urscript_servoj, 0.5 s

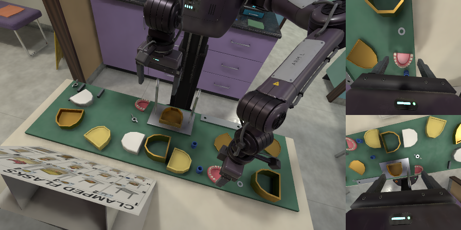R joints 125 18 -118 101 -68 29 -4, 465 -55 1089, -1 0 -100, -9 -100 0, 99. L joints 97 24 -124 65 -64 19 30, 600 218 920, 0 0 -100, 98 -22 0, 80. Torso joints 789. Base. Camera 873 46 1466, -63 -6 -77, -24 96 12
servoj([2.1802, 0.3136, -2.0550, 1.7672, -1.1824, 0.5139, -0.0634]) # right
rq_move(26) # right
servoj([1.6997, 0.4149, -2.1681, 1.1271, -1.1132, 0.3299, 0.5320]) # left
rq_move(70) # left
set_torso([0.789])
set_base([0.000, 0.000, 0.0000])

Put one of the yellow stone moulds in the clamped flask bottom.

servoj([2.0072, 0.4422, -2.2167, 1.5605, -1.1176, 0.3915, -0.2310]) # right
rq_move(37) # right
servoj([1.7010, 0.4169, -2.1674, 1.1316, -1.1136, 0.3279, 0.5337]) # left
set_base([0.000, 0.000, -0.0002])
